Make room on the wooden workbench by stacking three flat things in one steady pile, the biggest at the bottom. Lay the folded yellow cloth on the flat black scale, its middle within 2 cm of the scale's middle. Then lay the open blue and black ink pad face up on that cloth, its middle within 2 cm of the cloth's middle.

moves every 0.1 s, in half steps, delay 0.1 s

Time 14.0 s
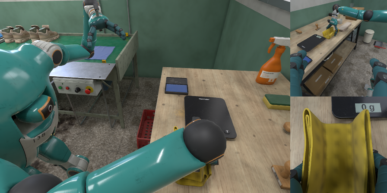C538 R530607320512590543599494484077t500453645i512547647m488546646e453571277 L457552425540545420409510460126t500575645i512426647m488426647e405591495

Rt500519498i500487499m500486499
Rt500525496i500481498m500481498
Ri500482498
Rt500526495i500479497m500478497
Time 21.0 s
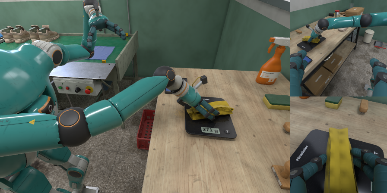C538 R557602367576565505516489402048t500469645i512534646m488535646e455568317 L457552425540545420409510460126t500575645i512426647m488426647e405591495

Rt500518495i500485497m500487499
hold
R500500500t500514496i500488497m500490499
R500492500t500505499i500496499m500496499
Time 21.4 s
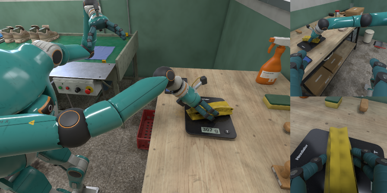C538 R557602367576565505516489402048t500469645i512534646m488535647e455568317 L457552425540545420409510460126t500575645i512426647m488426647e405591495

R500482498502502500500t500499500i500501500m500501500
R502470498504500500500t500498500i500502500m500502500
R502460500504500500500t500497500i500504500m500503500
R500452498504500500500t500496500i500505500m500504500
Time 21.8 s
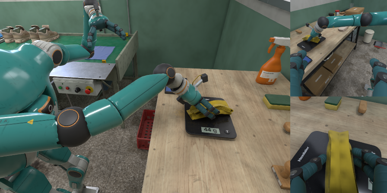C538 R557596367575565506515491402053t500467645i512536646m488538647e455565316 L457552425540545420409510460126t500575645i512426647m488426647e405591495

R496446496506500500500t500485500i500512500m500512499
R480450484t500476500i500519500m500520499
R461456471502500500500t500476500i500525500m500525500
R441472457t500473500i500527500m500522501
